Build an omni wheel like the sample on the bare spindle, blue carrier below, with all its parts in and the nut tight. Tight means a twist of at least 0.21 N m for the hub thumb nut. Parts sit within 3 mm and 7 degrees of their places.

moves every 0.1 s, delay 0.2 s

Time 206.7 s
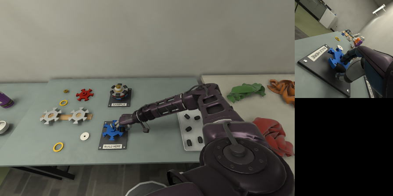C550 R466660326466594495406466496035t513516605i520563606m506563605r491535549l482534544e554587321 E469550

R500498500l501500501
R503490500r500500502l501500501
R508482501r500500502l501500501
R522480503l500500501e523483499
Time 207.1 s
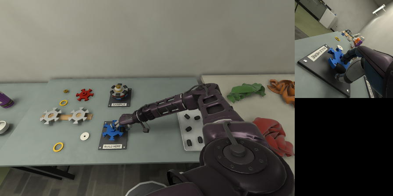C550 R466660326466594496406466496037t513514605i520564606m506564605r492534552l482533548e554586321 E469550

R537482506500500499500r500500502l500500501e534482493
R549485507
R554489505500499499500
R555494502501499498500
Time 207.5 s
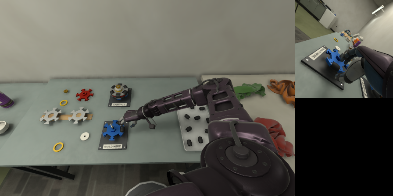C550 R476653328466594496406466497037t513514605i520564606m506564605r492534554l482533550e564579320 E469550

R555497498
R557499495501499498500
R557500492
R556502489500499498500
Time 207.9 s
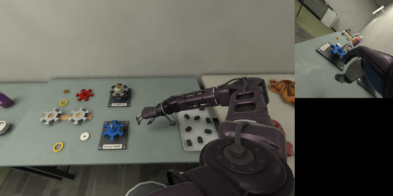C550 R499650330468595497405468496037t513514605i520564606m506564605r492534555l482533550e580573313 E469550

R554503487500499498500
R553504484501500498500
R551504482501500498500
R551506480500499498500
